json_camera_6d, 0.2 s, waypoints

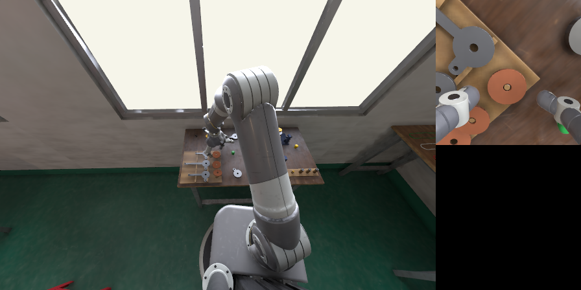R -12 38 934, 3 58 82, 73 -57 37, 65, tips 0 -45 176, 30 124 157, 0 43 178, -30 124 157. Base. Camera 1595, 0 -59 -81
{"arm": {"position": [-0.012, 0.038, 0.934], "rotation": [-0.679, -0.590, 0.438, 0.734, -0.567, 0.374], "gripper": 0.065, "thumb": [0.000, -0.045, 0.176], "index": [0.030, 0.124, 0.157], "middle": [0.000, 0.043, 0.178], "ring": [-0.030, 0.124, 0.157]}, "base": [0.000, 0.000, 0.000]}

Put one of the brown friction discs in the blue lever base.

{"arm": {"position": [-0.011, 0.043, 0.940], "rotation": [-0.679, -0.594, 0.433, 0.734, -0.563, 0.379], "gripper": 0.065, "thumb": [0.000, -0.045, 0.176], "index": [0.030, 0.124, 0.157], "middle": [0.000, 0.043, 0.179], "ring": [-0.030, 0.124, 0.157]}, "base": [0.000, 0.000, 0.000]}
